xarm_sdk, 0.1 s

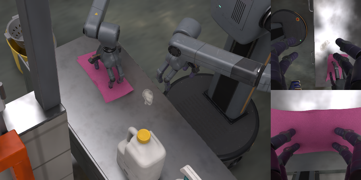R 595 -186 858, 0 0 -100, -4 -100 0, 97, tips 22 -60 175, 22 56 175, -22 55 175, -22 -56 175. L 455 83 1040, 0 0 -100, 100 -4 0, 99, tips 22 59 176, 22 -59 176, -22 -59 176, -22 59 176. Camera 1271 787 2453, -37 -43 -82, -82 58 7
right.set_servo_cartesian([594.5, -185.9, 857.8, 179.8, -0.2, -2.5])
right.set_gripper_position(544)
right.move_thumb(22.2, -59.8, 174.6)
right.move_index(22.1, 56.2, 174.9)
right.move_middle(-22.1, 54.6, 174.9)
right.move_ring(-22.1, -55.6, 174.6)
left.set_servo_cartesian([454.6, 83.1, 1040.2, -180.0, 0.0, 87.9])
left.set_gripper_position(558)
left.move_thumb(22.4, 59.1, 176.1)
left.move_index(22.1, -59.4, 176.0)
left.move_middle(-22.1, -59.4, 176.2)
left.move_ring(-22.1, 59.3, 176.1)

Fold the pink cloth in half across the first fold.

right.set_servo_cartesian([594.4, -187.1, 854.4, 179.9, -0.2, -2.6])
right.set_gripper_position(540)
right.move_thumb(22.2, -52.8, 175.7)
right.move_index(22.1, 61.8, 174.8)
right.move_middle(-22.1, 61.9, 174.5)
right.move_ring(-22.1, -64.1, 174.3)
left.set_servo_cartesian([455.0, 82.7, 1040.0, -180.0, 0.0, 87.9])
left.set_gripper_position(559)
left.move_index(22.1, -59.2, 176.0)
left.move_middle(-22.1, -59.2, 176.2)
left.move_ring(-22.1, 59.2, 176.1)
